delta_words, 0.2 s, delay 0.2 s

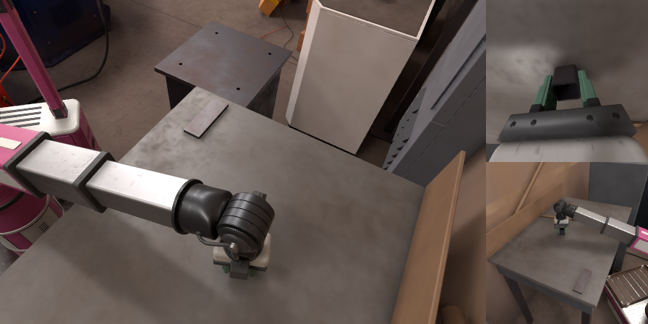R 33 626 216, 0 100 0, 99 0 -13, 38. Camera 656, 5 80 59, 100 -6 0

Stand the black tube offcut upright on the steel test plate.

R up 6 away 1 close 10
